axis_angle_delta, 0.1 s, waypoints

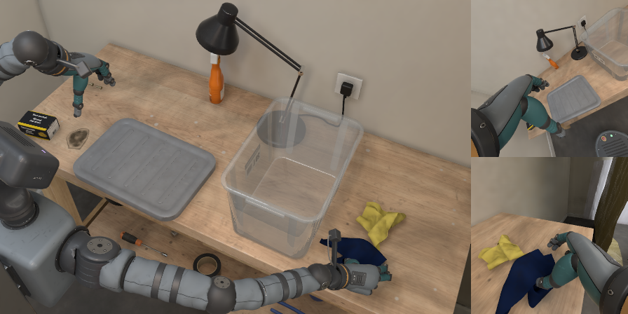R 468 -705 930, 68 5 -74, 16 -98 8, 75, tips 15 2 125, 24 92 126, 7 92 125, -10 40 66, -22 39 60. L 324 -27 1365, 0 0 -100, -100 0 0, 96, tips 15 12 123, 21 -106 124, 4 -106 125, -13 -107 122, -28 -104 102. Camera -284 -702 2134, 58 30 -75, 46 -89 0

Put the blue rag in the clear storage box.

right position: 1.2 0.8 -3.1; rotation: -0.99 0.09 -0.09 0.3; gripper: 7.5; thumb: 0.0 0.0 0.0; index: 0.0 0.0 0.0; middle: 0.0 0.0 0.0; ring: 0.0 0.0 0.0; little: 0.0 0.0 0.0
left position: 0.0 0.0 0.0; rotation: -0.45 -0.86 0.22 0.1
